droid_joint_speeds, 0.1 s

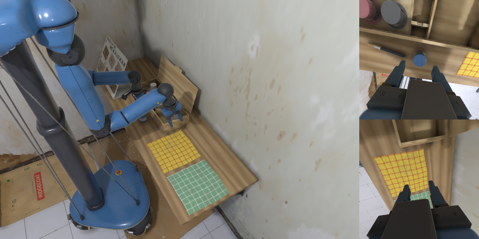R joints -6 -3 110 0 -96 -91, 442 -177 993, 21 2 -98, 97 12 21, 50. L joints -26 -12 105 -1 -92 33, 324 93 910, 3 0 -100, 11 -99 0, 70. Torso joints 845. Base. Camera 117 -1011 1900, 27 65 -71, 92 -39 -1

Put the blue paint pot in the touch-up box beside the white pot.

[0.00, 0.01, -0.01, 0.00, 0.00, 0.00, 0.47, -0.01, 0.04, -0.26, 0.00, 0.22, 0.01, 0.25, 0.000, 0.000, 0.000, 0.00]
